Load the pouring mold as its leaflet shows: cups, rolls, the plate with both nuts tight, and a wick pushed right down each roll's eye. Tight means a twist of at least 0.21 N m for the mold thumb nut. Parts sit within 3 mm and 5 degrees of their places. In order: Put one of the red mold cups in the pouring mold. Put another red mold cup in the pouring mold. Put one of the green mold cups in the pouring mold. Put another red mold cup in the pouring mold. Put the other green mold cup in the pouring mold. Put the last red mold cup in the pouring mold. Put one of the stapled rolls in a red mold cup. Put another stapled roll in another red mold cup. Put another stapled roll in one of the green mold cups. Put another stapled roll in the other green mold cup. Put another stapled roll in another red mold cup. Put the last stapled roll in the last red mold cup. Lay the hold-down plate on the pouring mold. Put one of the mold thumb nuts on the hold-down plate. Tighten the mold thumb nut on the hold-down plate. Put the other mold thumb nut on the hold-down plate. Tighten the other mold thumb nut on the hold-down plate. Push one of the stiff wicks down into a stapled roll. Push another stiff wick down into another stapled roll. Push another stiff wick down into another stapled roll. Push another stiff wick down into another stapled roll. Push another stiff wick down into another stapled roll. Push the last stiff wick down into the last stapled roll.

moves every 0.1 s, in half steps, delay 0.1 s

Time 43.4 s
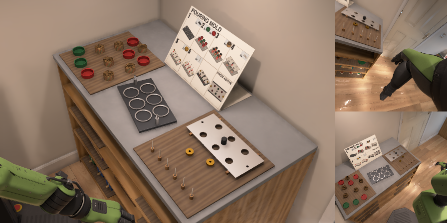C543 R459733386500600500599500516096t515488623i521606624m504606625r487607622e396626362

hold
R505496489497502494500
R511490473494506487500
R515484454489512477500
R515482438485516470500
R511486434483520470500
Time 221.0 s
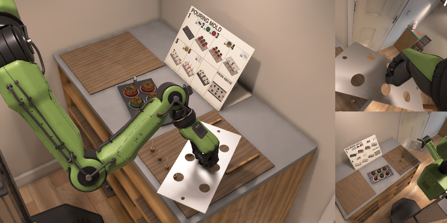C543 R524706425500600500583500444014t515530624i524559625m506560626r490543556e447689400

hold
R502494502
hold
hold
B500500502
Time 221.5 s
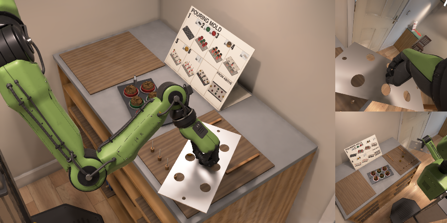C543 R524706425500600500583500444014t515530624i524559625m506560626r490544556e447689400

B500500509
B500500518
Rm500492496 B500500526
R498498504 B500500534
R498496504 B500500542
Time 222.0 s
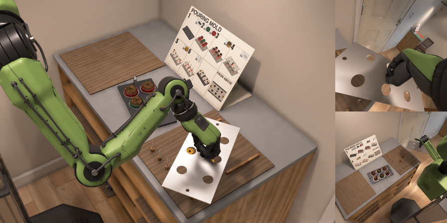C543 R526706433500600500586500448014t515530624i524559625m506560626r490544556e450689404

B500500549
R500496502 B500500555
B500500560
R498498502500498500500 B500500566
B500500571
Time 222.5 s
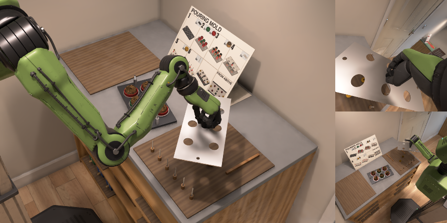C543 R528706465500600500594500467014t515530624i524558625m506560625r490544556e459689419

R498496502 B500500576
R498496502 B500500579
B500500581
B500500583
B500500585
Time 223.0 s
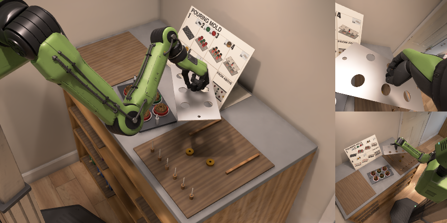C543 R520706510500600500600500496014t515530624i524558625m506560625r490544556e467689446

B500500585
B500500585
B500500584
B500500582
B500500579
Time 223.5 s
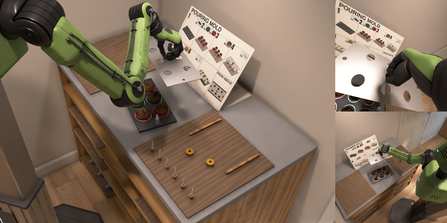C543 R497706553500600500596500527014t515530624i524558625m506560625r490544556e466689476

B500500576
B500500572
B500500566
B500500560
B500500555
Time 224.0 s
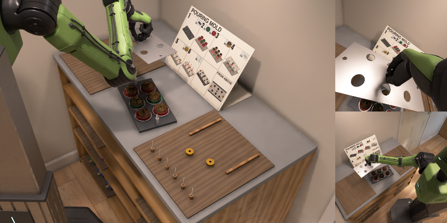C543 R468706583500600500586500551014t515530624i524558625m506560625r490544556e458689501

B500500548
B500500541
R500498498 B500500534
B500500526
B500500518
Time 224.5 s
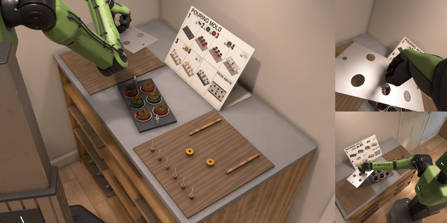C543 R447706597500600500577500564014t515530624i524558625m506560625r490544556e450689515

R502496498500502500500 B500500510
hold
R500498500500500500500
hold
hold
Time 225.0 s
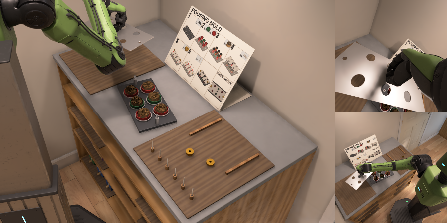C543 R444706599500600500575500566014t515530624i524558625m506560625r490544556e448689518

hold
R509510487500504500500
R517522472500510498500
R524532461500512498500
R529536457500514498500
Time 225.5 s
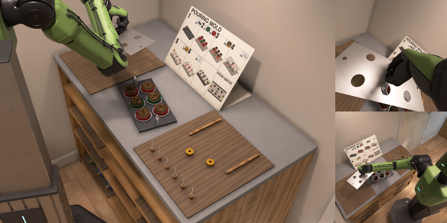C543 R446710595501600500578499562014t515530624i524558625m506560625r490544556e450689515

R533542452500516498500t501512496
R533546450500518498500
R534548448502518498500
R538550443502518498500
R540552441502518498500
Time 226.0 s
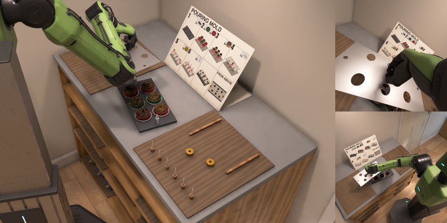C543 R456722582503600501587497549014t516530624i524559625m506560625r490544556e458689502

R540554439500518498500
R540552441500516498500
R538552443500516498500
R536550446502514500500
R534548448502514500500
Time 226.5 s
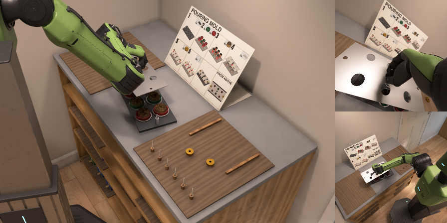C543 R467737567505600501593495535014t516530624i524559625m506560625r490544556e466685488

R531544452500514500500
R529540455500512500500
R524534461502510500500
R521528468502508502500
R510526483
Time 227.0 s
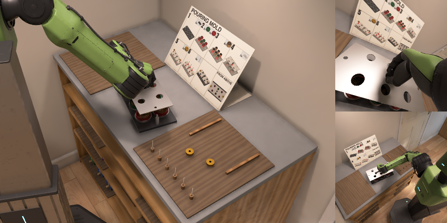C543 R475748555504600502597495525014t516530624i524559625m506560625r490544556e469681479

R503524494500500504500
R498514500
hold
hold
hold
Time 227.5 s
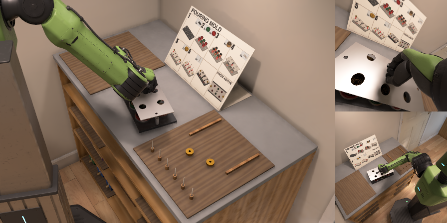C543 R476753553502600502597497524014t516530624i524559625m506560625r490544556e469681478

Rt499512497
hold
hold
hold
hold
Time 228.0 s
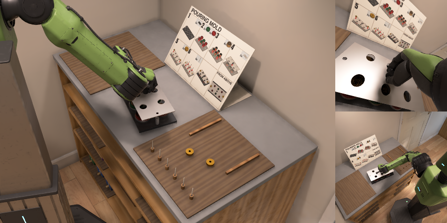C543 R476753553502600502597497524014t515530624i524559625m506560625r490544556e469681478

R498498500
hold
hold
hold
R496502502500500502500
R494506503
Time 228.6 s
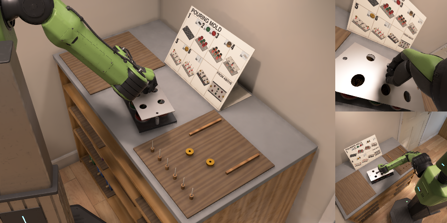C543 R476753554502600502597497524014t515530624i524559625m506560625r490544556e469681478

R496506502500500502500
R498506500
R500506500
R498506500500500502500
hold
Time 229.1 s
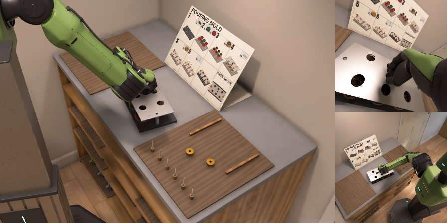C543 R475755554501600502597499524014t515530624i524559625m506560625r490544556e467683478

R498500498
hold
hold
hold
R500502500
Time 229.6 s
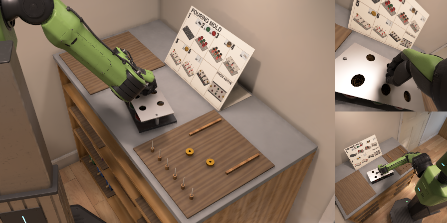C543 R475755554500600502597499524014t515530624i524559625m506560625r490544556e467683478

R502508500
R500512500498500502500
R498512500
R498510500
R498510498500500502500t500509497i499496499m500495498
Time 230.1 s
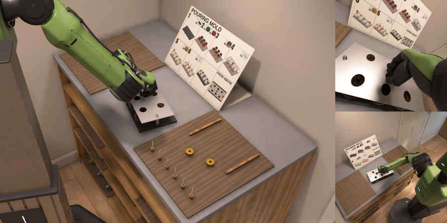C543 R475758554499600501597500524014t515530624i524559625m506560625r490544556e466684478

R498506498t500503499i500499499m500498499
Rt500499500i500501500m500501500
Rt500498500i500502500m500502500
R500500500t500497500i500504500m500503500
Rt500496500i500504500m500504500
Rt500493500i500511500m500509500r500498504
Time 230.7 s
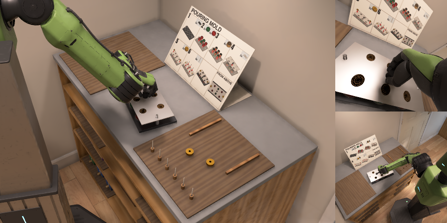C543 R475759554499600502597501524019t515528624i524561625m506563625r490544556e465685478

Rt500496500i500509500r500497506
Rr500497507
Rm501502500r500499506
hold
Rr500500503
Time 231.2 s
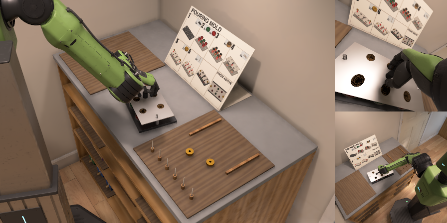C543 R475759554499600502597501524034t515523624i524571625m506571625r490540563e465685478

hold
hold
R498490500500500498500
R498478500
R498466500502500496500
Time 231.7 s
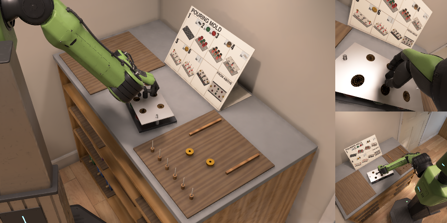C543 R475758554499600502597500524034t515522624i524571625m507572625r490540566e465684478

R500460498503500494500
R500460500501500494500
R496468504500498496500t500495500i500504500m500504500
R485480524498488498500i500505500m500505500
R471492547494478503500
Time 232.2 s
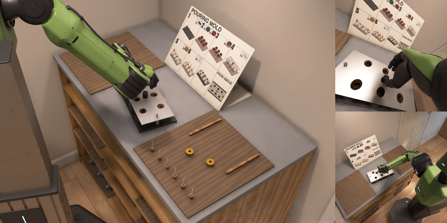C543 R475749555504600503596495526038t515520624i524573625m507574625r490540566e470680478

R459498567494468505500
R450496580496462504500
R449496582498458504500
R448496580500458502500
R456496571500462502500
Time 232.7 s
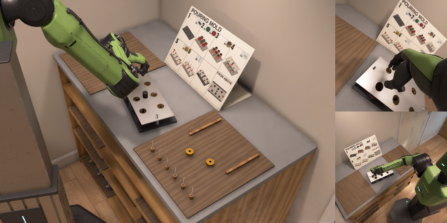C543 R463748574500600499583500555044t515518624i524576625m507577625r490540566e462688487

R462496558500468500500
R477498533502482500500
R493500511502494500500
hold
R500500498
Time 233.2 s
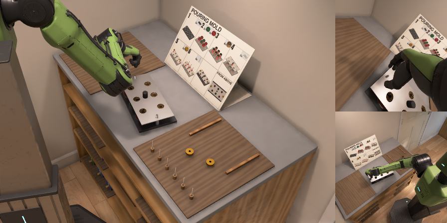C543 R457747584500600500571500570044t515518624i524576625m507577625r490540566e456692494

hold
hold
B500500498
B500500490
B500500479
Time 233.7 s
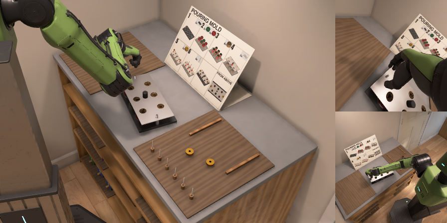C543 R457747584500600500572500570044t515518624i524576625m507577625r490540566e456692493

B500500466
R502500498 B500500456
B500500446
B500500438
R500500498 B500500431
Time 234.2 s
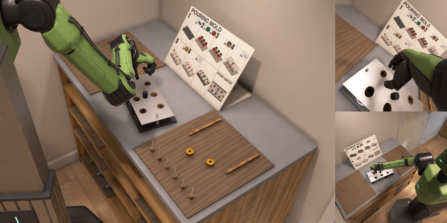C543 R475747569500600500582500558044t515518624i524576625m507577625r490540566e459692482

B500500427
B500500423
B500500421
B500500419
B500500421
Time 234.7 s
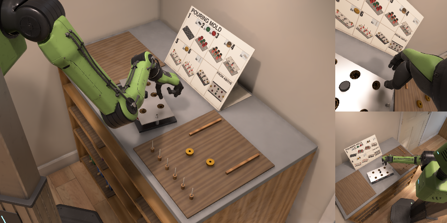C543 R501747535500600500594500533044t515518624i524576625m507577625r490540566e462692457

B500500425
R500498500 B500500430
B500500436
B500500444
B500500453
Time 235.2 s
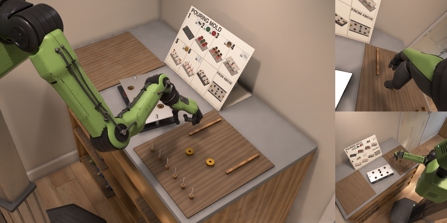C543 R517747499500600500600500507044t515518624i524576625m507577625r490540566e458692432

R500500502 B500500463
B500500474
B500500486
R500498504
hold
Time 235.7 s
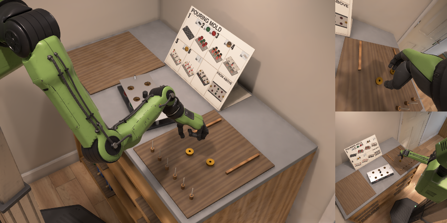C543 R520747484500600500600500497044t515518624i524576625m507577625r490540566e454692422

hold
hold
hold
R500530500500488500500
R500560502500478500500
R500572500500476500500
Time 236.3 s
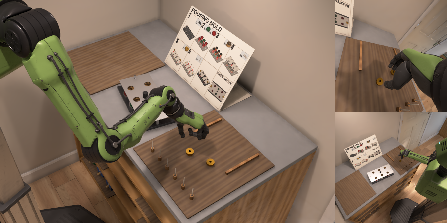C543 R520749484500600500600500500044t515518624i524576625m507577625r490540566e454692423

R500560502500480500500
R500536500500488500500
R500512500
hold
hold
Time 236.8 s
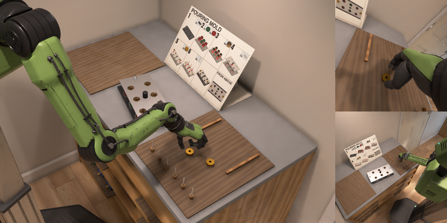C543 R520762485500600500599500515044t515518624i524576625m507577625r490540566e451694425

hold
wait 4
R502516498500496500500
R502532498500492500500
R500536500500490500500
R500530500502492498500
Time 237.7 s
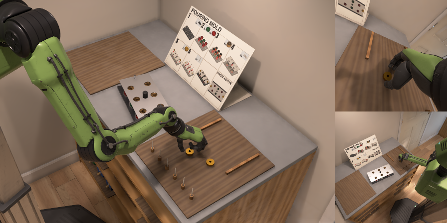C543 R520766484500600500598500518044t515518624i524576625m507577625r490540566e450695426

R500518500
R500506500500498500500
hold
Rt500505500i500496500m500495500
Rt500506500
